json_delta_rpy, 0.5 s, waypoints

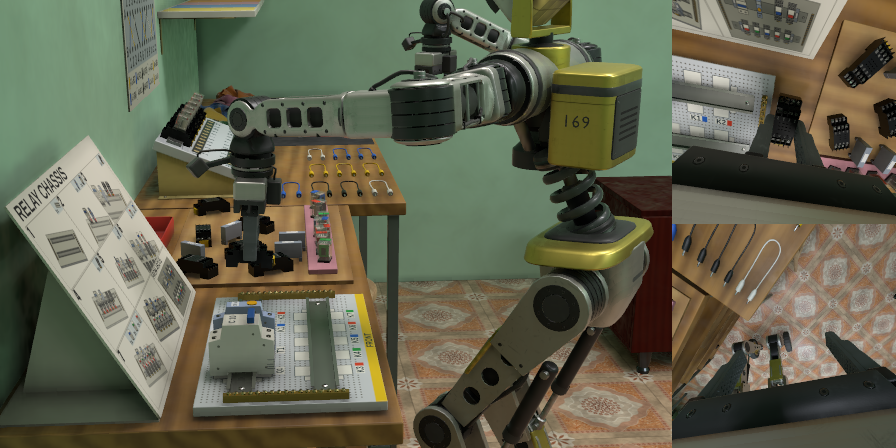R 384 -242 204, 0 0 -100, 0 -100 0, 110. L 285 524 86, 4 3 -100, 59 -81 0, 28. Base. Camera -592 1539 515, 55 -79 -28, -82 -57 -1

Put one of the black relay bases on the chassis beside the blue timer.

{"right": {"position": {"x": 0.1, "y": 0.0, "z": 0.2}}, "left": {"position": {"x": -81.5, "y": 100.0, "z": -0.4}, "rotation": {"roll": 0.2, "pitch": 0.0, "yaw": 0.2}, "grip": 0.00}, "base": {"forward": -0.4, "left": 0.0, "turn_left": 0.0}}
